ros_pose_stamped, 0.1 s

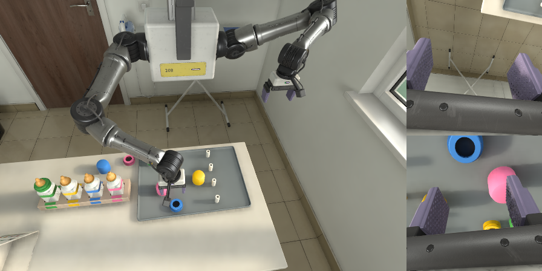R 569 -91 113, 0 0 -100, -4 -100 0, 72. L 355 347 370, 0 0 -100, 0 -100 0, 94. Base. Camera 1008 -81 940, -64 14 -76, 15 99 5
right_pose: {position: {x: 0.5688, y: -0.0910, z: 0.1128}, orientation: {x: -1.000, y: 0.018, z: 0.001, w: 0.001}}
right_gripper: {position: 0.0721}
left_pose: {position: {x: 0.3555, y: 0.3468, z: 0.3698}, orientation: {x: -1.000, y: -0.001, z: 0.000, w: 0.001}}
left_gripper: {position: 0.0940}
base: {forward: 0.0000, left: 0.0000, turn_left: 0.000}

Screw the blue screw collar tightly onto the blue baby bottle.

right_pose: {position: {x: 0.5729, y: -0.0874, z: 0.0705}, orientation: {x: -0.998, y: -0.065, z: -0.001, w: 0.001}}
left_pose: {position: {x: 0.3553, y: 0.3464, z: 0.3697}, orientation: {x: -1.000, y: -0.001, z: 0.000, w: 0.000}}
